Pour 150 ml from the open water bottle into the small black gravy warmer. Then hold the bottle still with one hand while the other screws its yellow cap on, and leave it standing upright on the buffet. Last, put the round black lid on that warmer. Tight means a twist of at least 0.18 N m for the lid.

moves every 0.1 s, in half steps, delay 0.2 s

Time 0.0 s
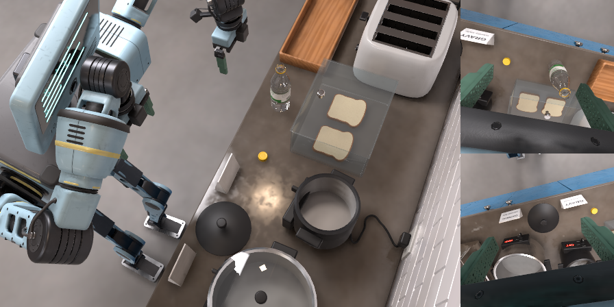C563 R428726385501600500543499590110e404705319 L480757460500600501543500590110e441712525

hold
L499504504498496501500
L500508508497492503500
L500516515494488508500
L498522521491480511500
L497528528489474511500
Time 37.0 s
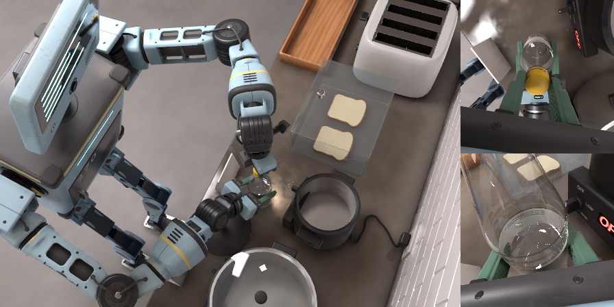C563 R500822392567547558565501424062e406788309 L495790388500600500529500404030e481747463

L499504498498580501500
L500504500498580499500
L500504500498580499500
L500504500498578501500
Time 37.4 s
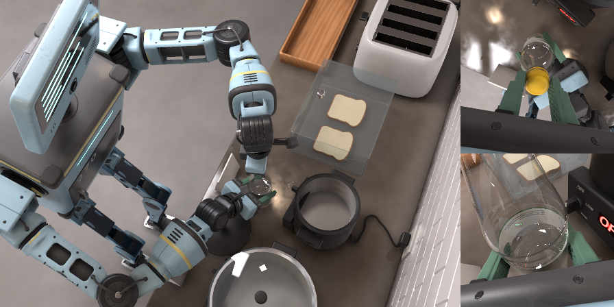C563 R500822392567547557565500424062e406788309 L495790388500600501468501405030e481748463

L499506498498578501500
L499506498498580501500
L500504500498580501500
L500504500498580501500
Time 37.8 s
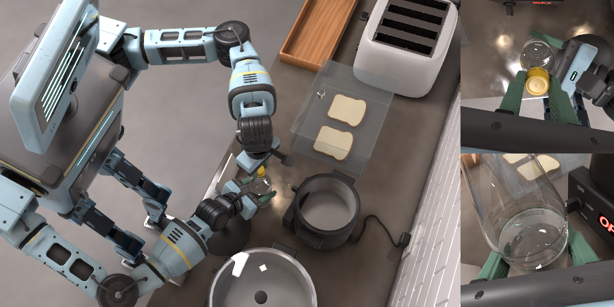C563 R500822392567547557565500424062e406788309 L495791388500600501416501446030e481749463

L500504500498580501500
L500504500498580501500
L500504500498580501500
L500504500498580501500
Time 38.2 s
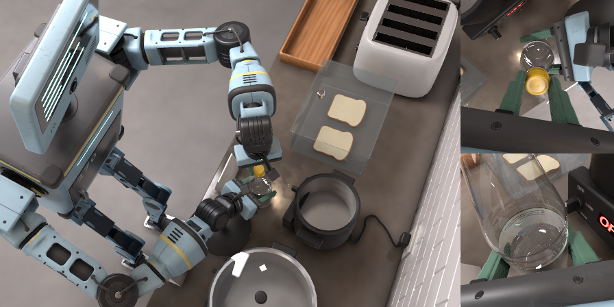C563 R500822392567547557565500424062e406788309 L495791388501600501400501496030e481749463

L500504500498580501500
L500504500499578502500
L500504500499578502500
L500504500498580501500
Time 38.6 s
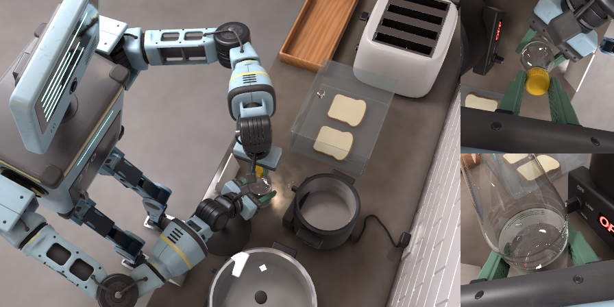C563 R500822392567547557565501424062e406788309 L495791388501600501416500554030e481750463

L500504500498580501500
L500504500498580501500
L500504500498580501500
L500504500498580501500
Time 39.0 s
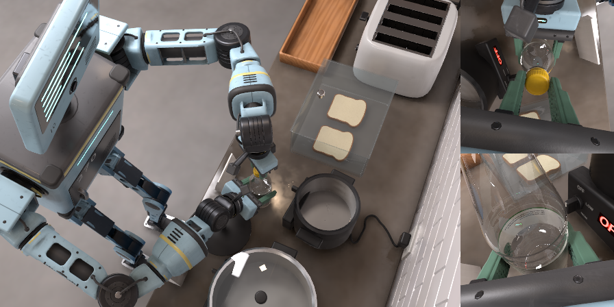C563 R500822392567547558565501424062e406788309 L494791388500600500461500592030e481750463

L502504499498578501500
L502506499498578501500
L500504500498578501500
L500504500498576501500
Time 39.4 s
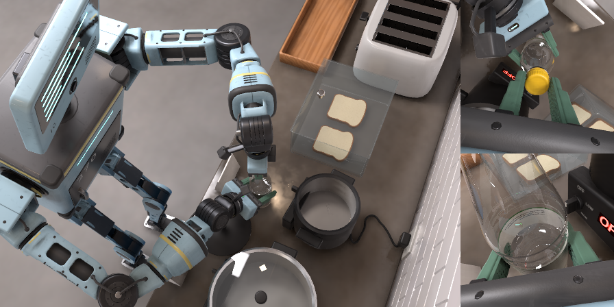C563 R500822392567547558565501424062e406788309 L495791388500600501520499598030e481751463

L500504500498568501500
L500504500498554501500
L499504498498540501500
L501504498498530501500
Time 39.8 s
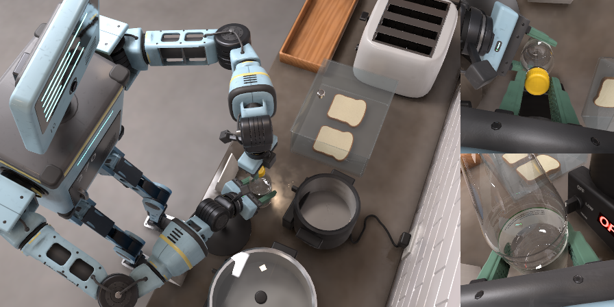C563 R500822392567547557565501424062e406789309 L494791388500600501565499576030e481751463

L501504498498520501500
L500504500498510501500
hold
hold
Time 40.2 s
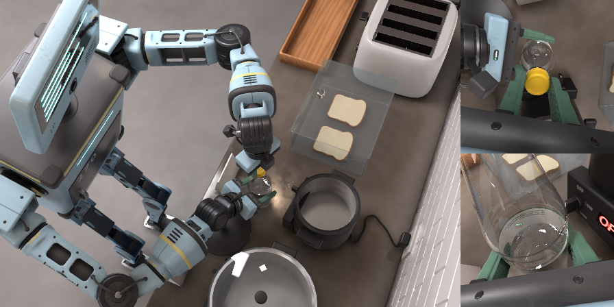C563 R500822392567547557564501423062e406789309 L495791388500600501575499566030e481751462

L500500500500500500500
hold
hold
hold
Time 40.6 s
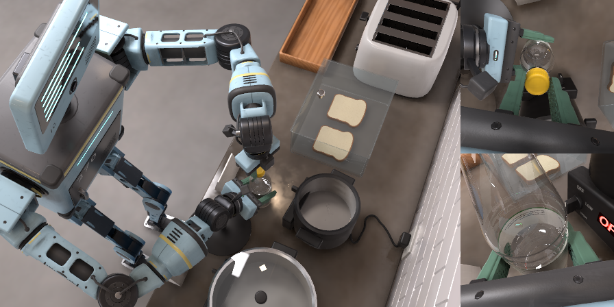C563 R500822392567547557565501424062e406789309 L494791388501600501575499566030e481751462

R500500500500498500530 L500500500500502500518
hold
hold
hold
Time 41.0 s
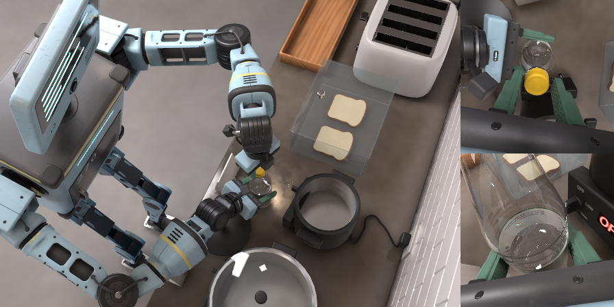C563 R500822392567547558565500424078e406788309 L494791388501600501575499566048e481751462

hold
hold
R489492491 L500486500498500501500
R476480482 L500470500
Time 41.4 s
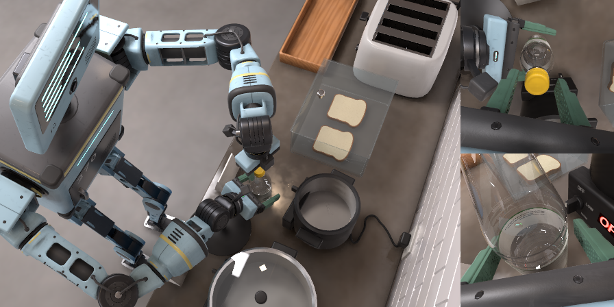C563 R500822392567547558565500424092e406788309 L494791388501600501575499566048e481751463

R462468469 L497454505498502501500e498462507
R454460461500502500503 L492446517e497452513
R448456456501504502500 L486450541e496460538
R445464459501508502485 L478466562e494466562
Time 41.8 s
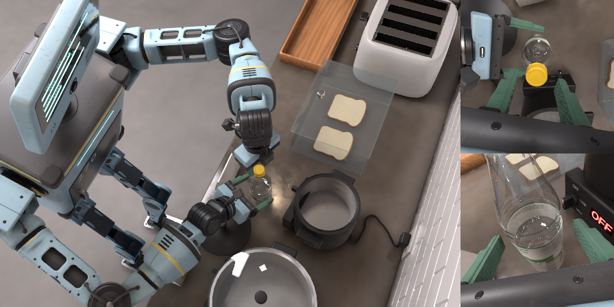C563 R492815385567547557565500424095e400787300 L494782390500600500576500565048e481744464

R454478469499518504500 L475472573e491474573
R461498480498528509477 L474478578e489488574
R469504484498534509500 L476476577
R469510484498536509493 L474476578
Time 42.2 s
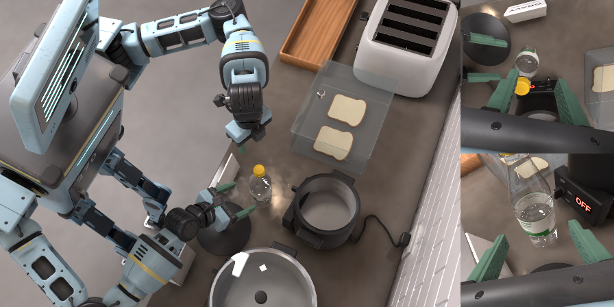C563 R482811378572550548554502416070e391790294 L489775405501600499576500565048e479739480

R469508486498536509500 L473474576
R469510486496534509495e497528519 L473476576
R474512489498530507500e500520516 L478482564
R479512491499524504500 L483486550
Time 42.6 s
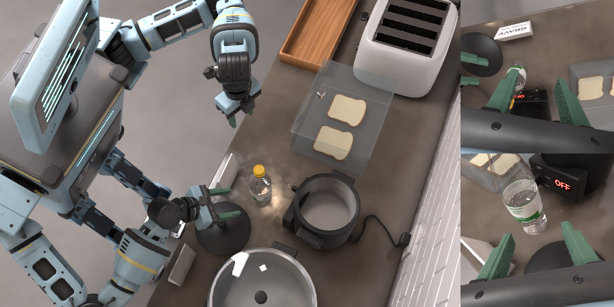C563 R475813374579556527530504405058e388798298 L483770422500600499576500565048e475739496

R480512495500520506500e520476497 L485488542
R480510495498520507500e551410475 L486486541
R478514487498524507500e562378477 L486486545
R474520482498526507503e546418494 L484486548
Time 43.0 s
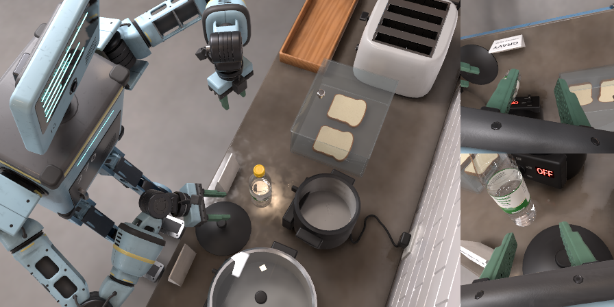C563 R469815372580559511510504401058e393791297 L479766434500600500576500565048e470739505

R470520483498528509500e530470512 L486488539
R466524482499532511497e525494522 L490492530
R469520484498532509500e521502525 L495492518
R472522489498528507500e519504524 L498498507
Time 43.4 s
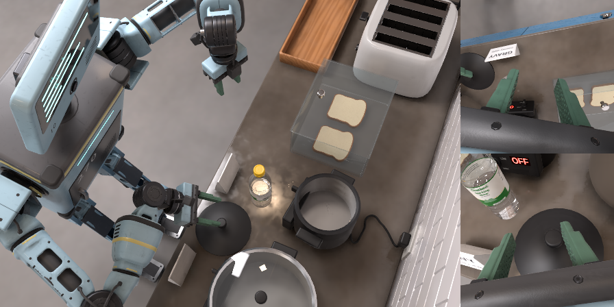C563 R463820369576564492487503401056e401780298 L476764442500600500576500565048e466739512

R478518494497520505500e518498520
R486510494497514505500e514492513
R493506496499508502500e508494508
R498502499
